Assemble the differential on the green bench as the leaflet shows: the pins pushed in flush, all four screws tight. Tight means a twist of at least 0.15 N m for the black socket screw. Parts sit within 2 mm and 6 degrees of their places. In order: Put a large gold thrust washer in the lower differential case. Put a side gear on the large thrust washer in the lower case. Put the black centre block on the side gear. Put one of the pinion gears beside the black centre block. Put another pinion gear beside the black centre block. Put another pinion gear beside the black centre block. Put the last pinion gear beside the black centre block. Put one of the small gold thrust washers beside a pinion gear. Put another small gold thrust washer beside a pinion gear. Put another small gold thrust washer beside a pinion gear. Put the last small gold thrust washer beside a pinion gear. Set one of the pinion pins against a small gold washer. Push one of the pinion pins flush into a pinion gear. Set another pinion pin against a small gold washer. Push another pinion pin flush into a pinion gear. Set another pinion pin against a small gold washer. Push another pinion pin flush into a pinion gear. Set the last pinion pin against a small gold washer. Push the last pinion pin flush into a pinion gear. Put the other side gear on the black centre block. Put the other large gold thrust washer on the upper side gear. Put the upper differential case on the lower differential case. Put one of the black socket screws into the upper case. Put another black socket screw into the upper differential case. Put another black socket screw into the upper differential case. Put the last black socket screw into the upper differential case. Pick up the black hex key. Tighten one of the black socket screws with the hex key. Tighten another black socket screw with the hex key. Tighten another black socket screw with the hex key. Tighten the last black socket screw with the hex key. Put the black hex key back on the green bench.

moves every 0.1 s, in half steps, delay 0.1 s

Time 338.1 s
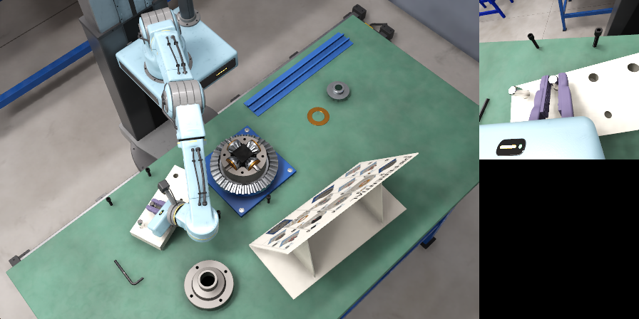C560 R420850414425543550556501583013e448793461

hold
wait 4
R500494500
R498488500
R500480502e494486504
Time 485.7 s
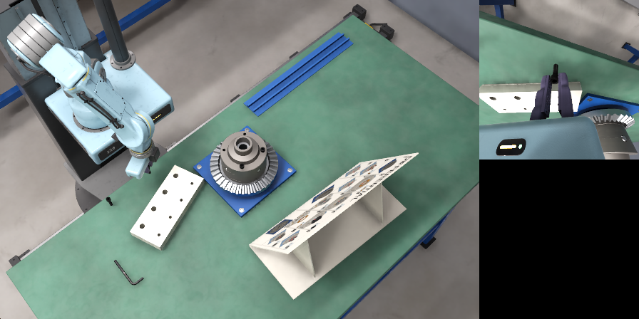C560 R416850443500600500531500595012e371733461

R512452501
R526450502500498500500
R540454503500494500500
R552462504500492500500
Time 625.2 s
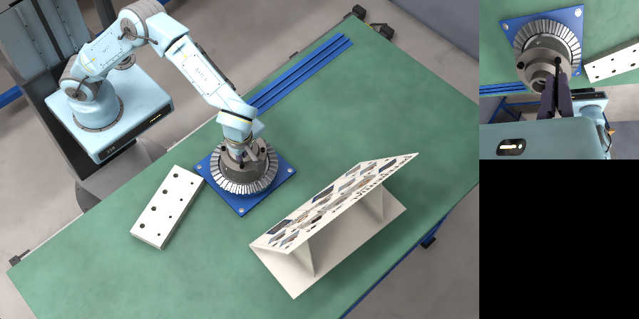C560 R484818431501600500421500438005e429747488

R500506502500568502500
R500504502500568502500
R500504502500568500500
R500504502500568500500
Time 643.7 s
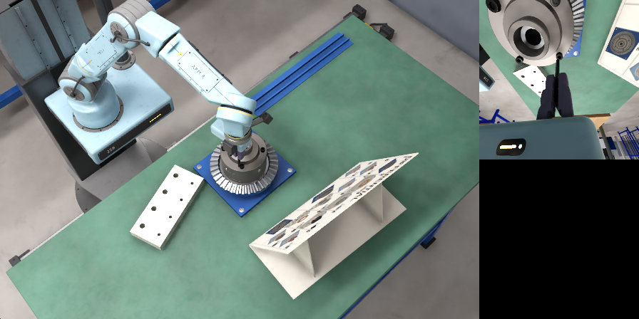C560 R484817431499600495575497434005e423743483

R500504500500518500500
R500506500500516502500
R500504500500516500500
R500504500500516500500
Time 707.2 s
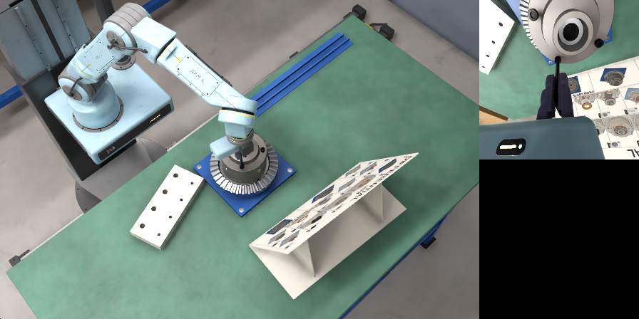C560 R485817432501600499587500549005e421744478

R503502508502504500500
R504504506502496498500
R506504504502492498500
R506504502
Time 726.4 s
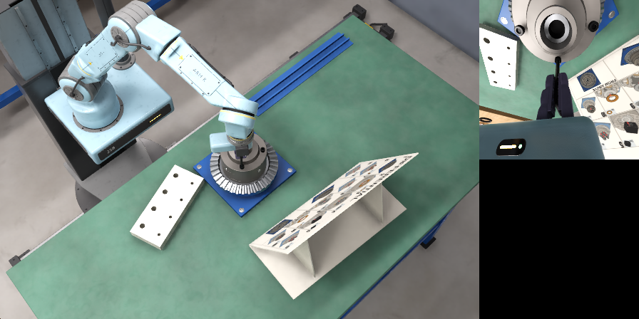C560 R485818432500600499600500504005e424745481

R500502498502540500500
R500502500500540498500
R500504500500542500500
R500504500500540500500
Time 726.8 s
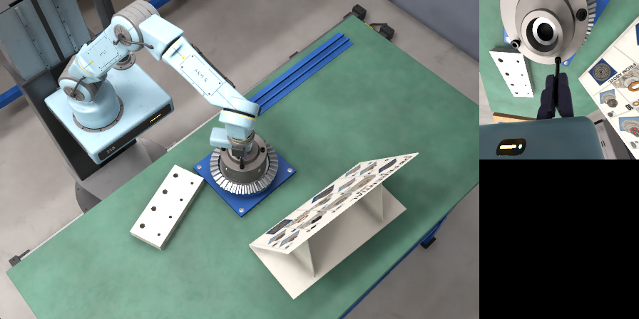C560 R485818432500600499596500472005e425745483

R500502500500540500500
R500500500500544500500
R500502498502554500500
R500504498502562500500
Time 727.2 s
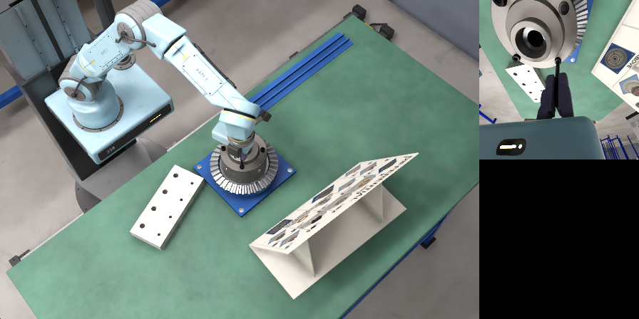C560 R486819431500600500580500440005e427746484

R500504498500564500500
R498504498500566500500
R498504498500566500500
R500504498500566502500
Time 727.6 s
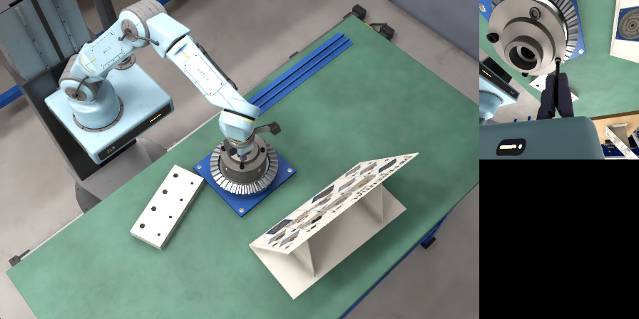C560 R485819431500600500547500412005e428747486

R498504498500566502500
R498504498500566500500
R498504498500566500500
R496504500500566500500
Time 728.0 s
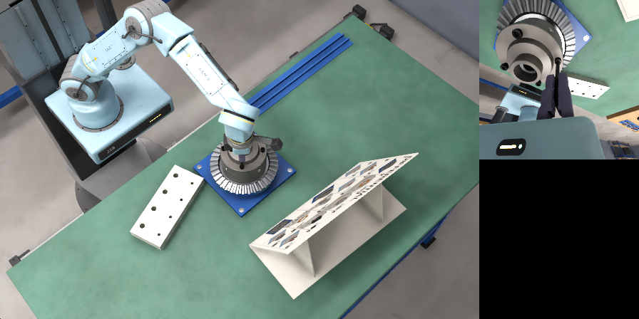C560 R485819431500600500492500400005e431749488

R496504500500566500500
R496504500500566500500
R498504500500566502500
R498504500500566502500
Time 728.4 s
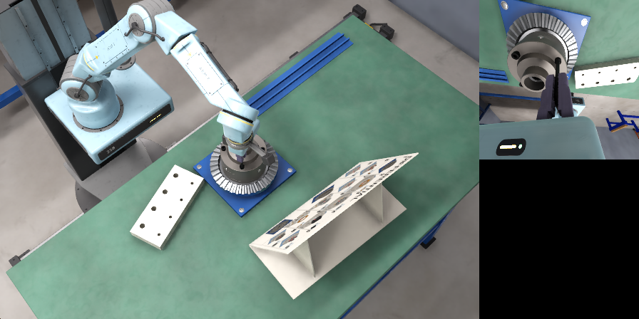C560 R485819431500600500450500414005e432749490

R498504500500566502500
R496504502500566500500
R496504502500566500500
R498504502500566502500
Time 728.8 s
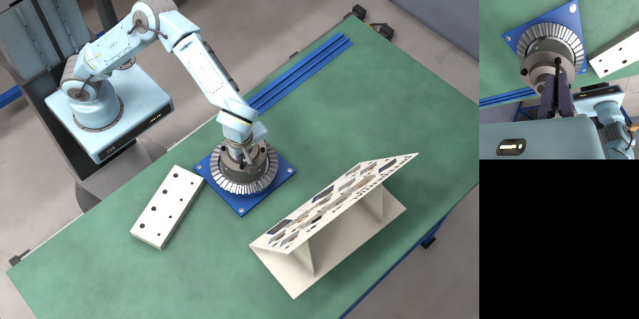C560 R484819431501600500411501455005e435751493

R498504502500566502500
R496506502500566500500
R498504502500566500500
R498504502502566502500
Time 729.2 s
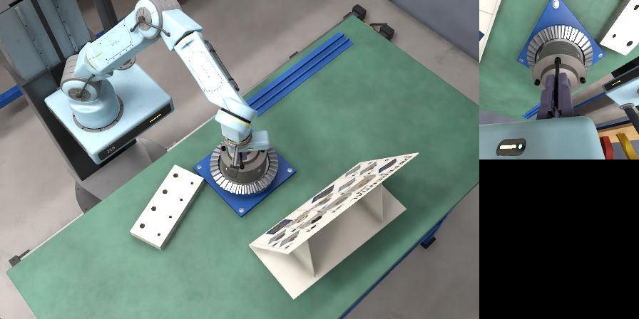C560 R484819431501600500400501498005e436751495

R498504504500566502500
R498504502500566502500
R500504504500566502500
R500504502502566502500
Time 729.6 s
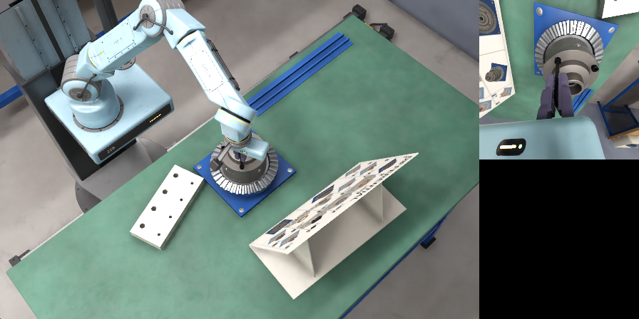C560 R484819431501600500415501553005e438753498

R498504504500566500500
R498504502500566500500
R500504504500566502500
R500504502502562502500
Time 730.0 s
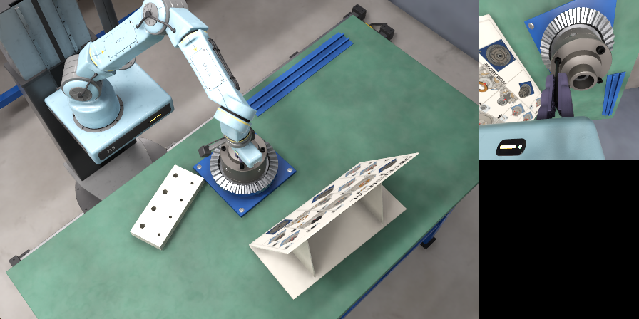C560 R484819432501600500452501588005e440755500

R500506502502550502500
R500504502502534502500
R500504502500516502500
hold
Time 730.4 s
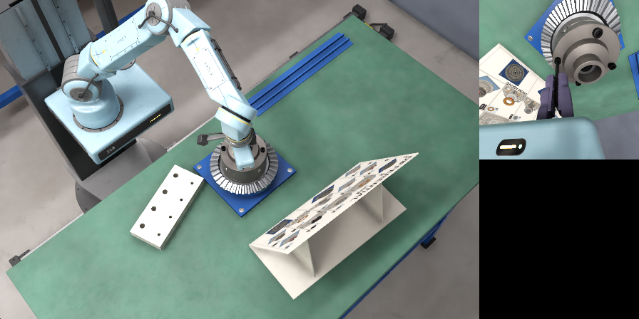C560 R484819432501600500476501597005e441756500

hold
R500498500
R498496500
R500492502
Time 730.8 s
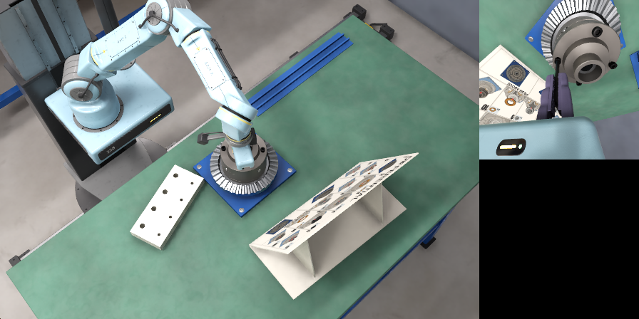C560 R484819432500600499477501597005e441756501

R500490502
hold
R500500500502498500500
R500500498502486500500
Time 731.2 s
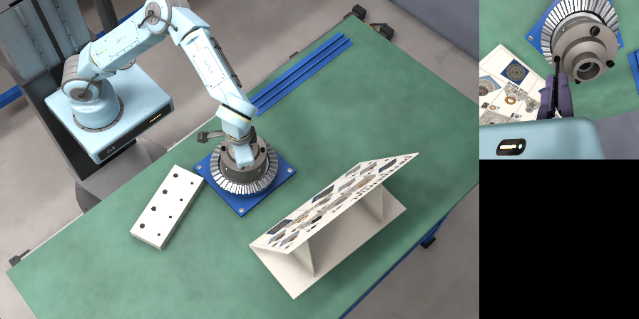C560 R484818432500600500476500597005e440755500

R498500498500470500500
R498500500500448500500
R498500500500430500500
R498500498500416500500
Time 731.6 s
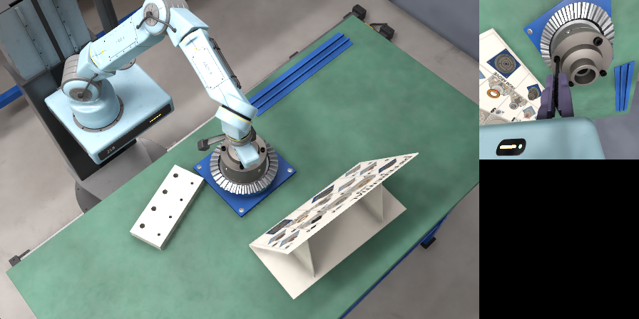C560 R484818432500600500449500586005e440755499

R498498496500406498500
R498498494500404498500
R500500496500404500500
R502502496500404500500
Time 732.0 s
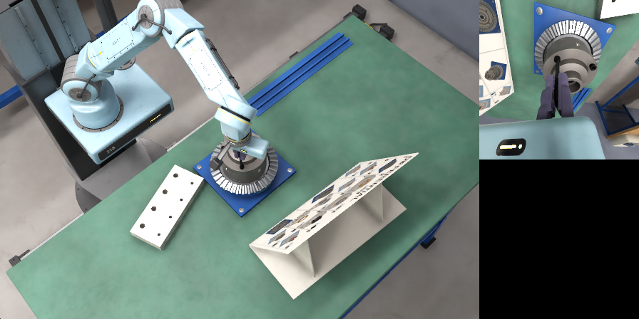C560 R484817431500600501405500532005e437752497

R502502496500404500500
R502502496500404500500
R502500498500402500500
R502500500500404500500
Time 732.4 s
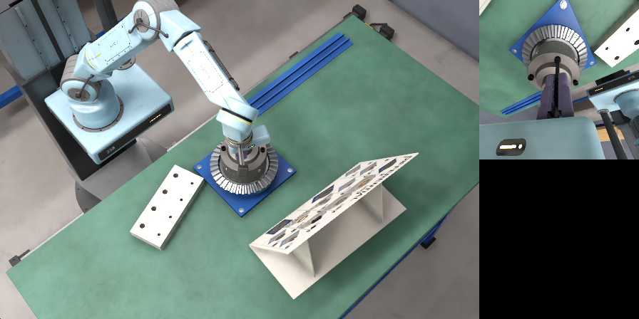C560 R484818431500600500413500451005e434750492

R502500500500404500500
R502500498502404500500
R502500498502404500500
R502500500500404500500
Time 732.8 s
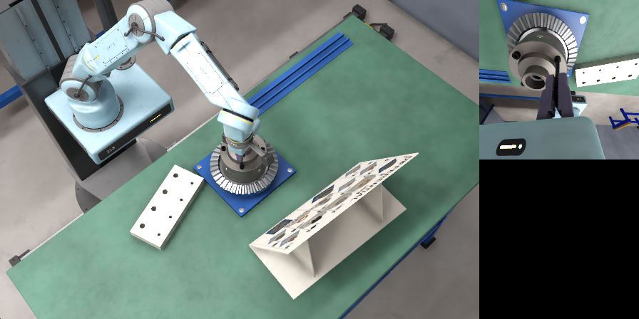C560 R485818430499600501469500405005e431749489

R504500500500402500500
R504500502500404500500
R504500504500404500500
R502500504500404500500
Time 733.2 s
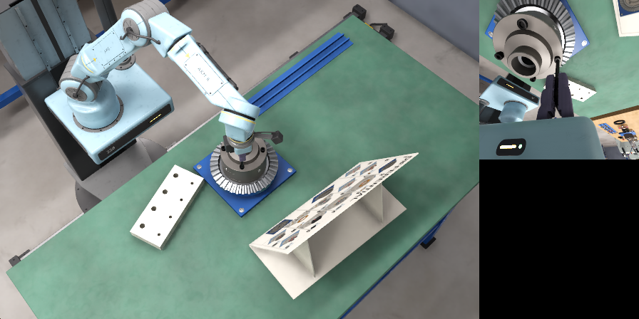C560 R485818431499600500542500409005e429747486

R502500502500402500500
R500500502500402500500
R500500504500404500500
R500500504500404500500
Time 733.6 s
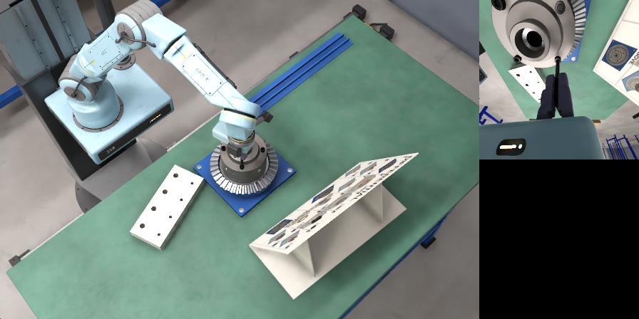C560 R486818432500600499593500462005e426745483

R498500502500404500500
R498500502500404500500
R498500504500406500500
R498500504500412500500
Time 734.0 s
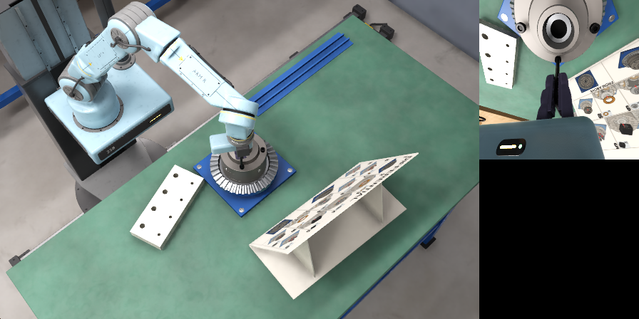C560 R485818432500600500597500526005e423744480

R498500502500424500500
R498500500500440500500
R498500500500458500500
R500500500500480500500
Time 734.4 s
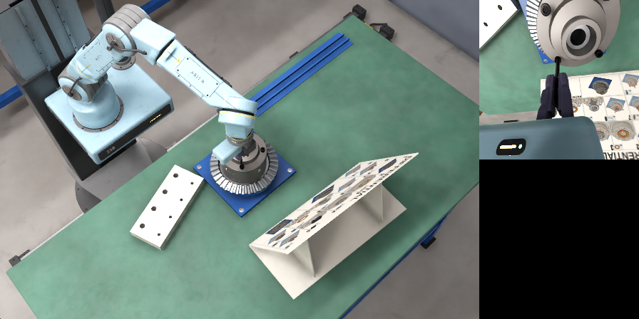C560 R485818432500600500568500573005e420744477

R500500500500494500500
hold
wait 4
R502502500
hold
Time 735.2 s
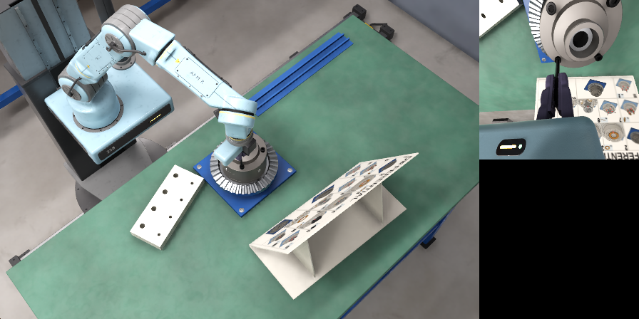C560 R485818432500600500567500575005e420744477

R500504500
hold
R500506500
hold
R500504502
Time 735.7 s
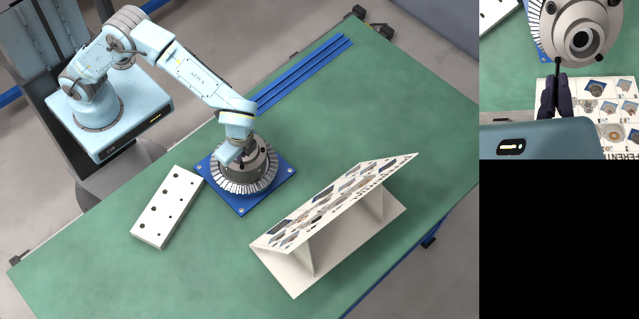C560 R485819432500600500566500575005e421744477

hold
R500500500
hold
hold
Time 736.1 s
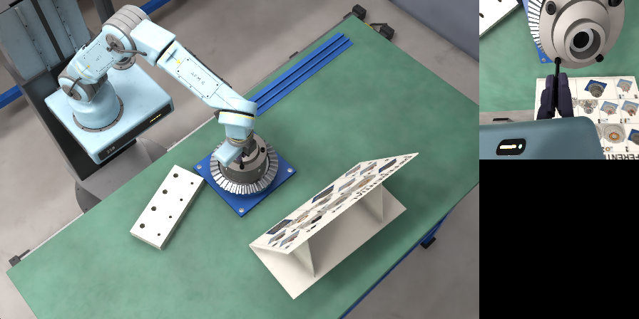C560 R485819432500600500566500575005e421744477

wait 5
R500502502
R500504502500522500500
R502506500500548500500
R502506500502562500500
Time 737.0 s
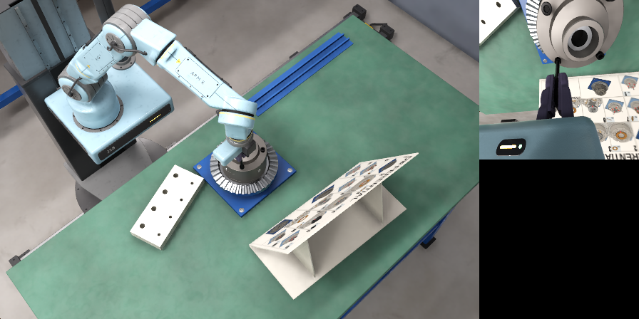C560 R485819432501600499579500562005e421744478

R502504498502566500500
R504504500500566502500
R504504500500566502500
R502504498500566500500
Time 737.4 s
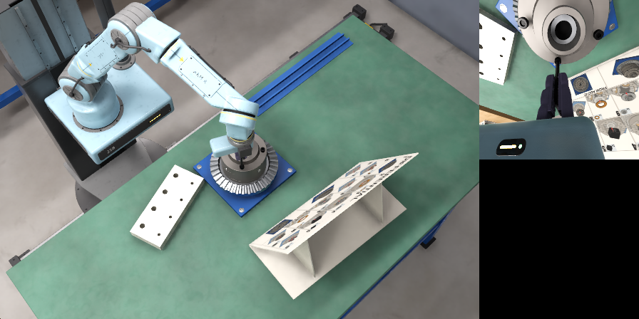C560 R485819432499600499599501516005e424745480

R502504498500566498500
R500504496502566498500
R502504496502566500500
R502504498500568500500
